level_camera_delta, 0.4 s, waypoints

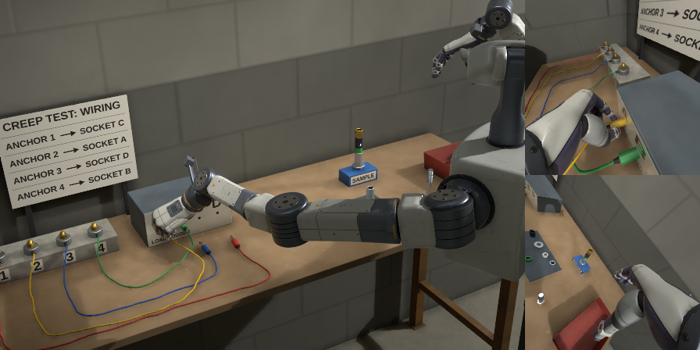R 526 663 1915, 0 100 0, -79 0 62, 96, tips 15 -12 123, 21 106 124, 4 106 125, -13 107 122, -28 104 102. L -308 965 1618, -23 87 44, 89 0 46, 3, tips 13 -33 124, 16 -59 126, 7 -45 63, -10 -43 56, -22 -42 51. Base. Camera 1022, -2 45 89, 100 4 0

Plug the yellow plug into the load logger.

R500500500 L500500499500500500517t501512500i499487499m500502504r500502504l501502503 B500500500
